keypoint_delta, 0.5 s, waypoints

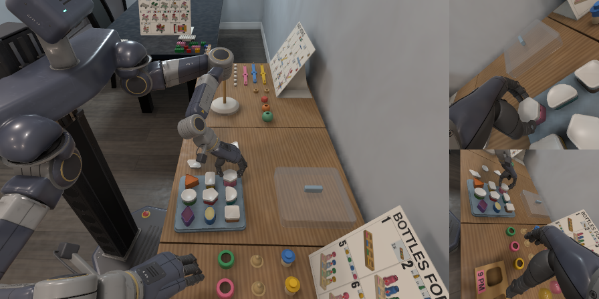R -125 546 186, 0 100 0, 68 0 73, 96, tips 15 -12 123, 21 106 124, 4 106 125, -13 107 122, -28 104 102. L 10 694 616, 2 100 0, -100 2 -4, 45, tips 16 -15 124, 24 -76 125, 6 -76 125, -10 -43 56, -22 -42 51. Camera 759, -1 68 73, 100 2 0

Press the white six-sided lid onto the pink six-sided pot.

R500500500 L498503500515500498486501497t501482497i499509499m500509498r500500500l501501501
